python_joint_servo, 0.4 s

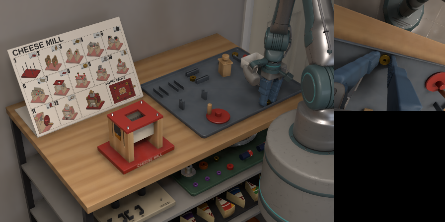R joints 23 39 131 19 14 -44, 393 -134 18, -1 9 -100, -3 100 9, 25. Torso joints 269. Base. Camera -759 1073 1165, 67 -46 -59, -56 -83 1
arm.servo_j([0.405, 0.676, 2.278, 0.340, 0.239, -0.769])
arm.gripper.move(0.025)
torso.move(0.269)
base.move(0.000, 0.000, 0.000)

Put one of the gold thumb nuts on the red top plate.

arm.servo_j([0.387, 0.591, 2.290, 0.266, 0.308, -0.674])
arm.gripper.move(0.000)
